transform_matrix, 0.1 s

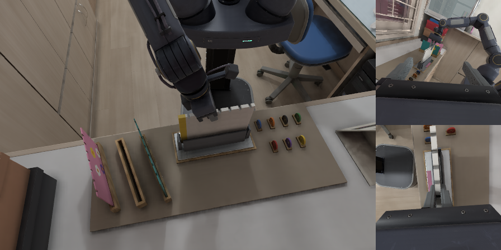R 544 -80 174, -7 34 -94, 98 20 0, 10. L 294 341 339, 48 -88 -7, -83 -47 31, 110. Camera 887 -114 684, -52 -5 -85, -3 100 -4
right matrix: -0.191 0.979 -0.074 0.544 0.919 0.205 0.338 -0.080 0.346 -0.003 -0.938 0.174; gripper: 0.010
left matrix: 0.303 -0.826 0.475 0.294 0.088 -0.472 -0.877 0.341 0.949 0.308 -0.070 0.339; gripper: 0.110

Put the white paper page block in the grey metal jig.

right matrix: -0.191 0.979 -0.074 0.544 0.915 0.205 0.348 -0.081 0.356 -0.001 -0.935 0.156; gripper: 0.000
left matrix: 0.302 -0.826 0.476 0.294 0.088 -0.473 -0.877 0.340 0.949 0.307 -0.070 0.339
